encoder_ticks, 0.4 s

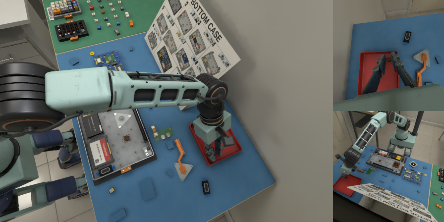R joints 17 54 6 57 -40 61 -96, 685 -309 48, 9 -52 -85, -99 -16 -1, 20. Torso joints 230. Camera 451 -280 632, 24 30 -92, 89 -45 8
2247,2664,2119,2696,1597,2741,958,20,230

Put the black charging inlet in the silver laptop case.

2233,2581,2087,2815,1625,2838,1178,21,230
